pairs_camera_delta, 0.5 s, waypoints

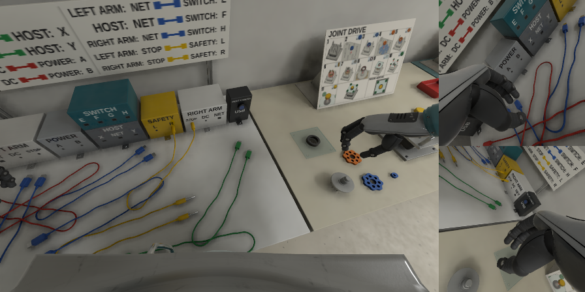R 356 8 450, 0 57 82, -77 -53 37, 28, tips 16 26 125, 24 68 125, 6 69 125. L -543 115 428, -2 57 82, 3 82 -57, 27, tips 15 -26 124, 24 -68 125, 6 -68 125. Base. Head 0 55. Camera 546, 0 -57 -82

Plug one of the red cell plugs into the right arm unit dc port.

R: position x=+0 y=+0 z=+0 grip=+1 thumb thumb_x=+0 thumb_y=+0 thumb_z=+0 index index_x=+0 index_y=+0 index_z=+0 middle middle_x=+0 middle_y=+0 middle_z=+0 | L: position x=-112 y=+68 z=-5 rotation rx=-0.8 ry=-20.4 rz=-27.2 grip=+1 thumb thumb_x=-1 thumb_y=+1 thumb_z=+0 index index_x=+0 index_y=-1 index_z=+0 middle middle_x=+0 middle_y=+0 middle_z=+0 | base forward=+0 left=+0 turn_left=+0.0
